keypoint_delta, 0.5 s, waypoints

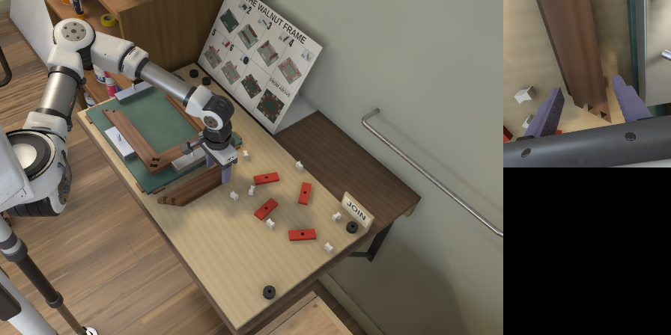R -47 982 767, -1 100 0, -62 0 79, 62. Base. Camera 1028, 4 78 62, 100 -5 0

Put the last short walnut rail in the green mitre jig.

R500500500481500524518500477 B500500500
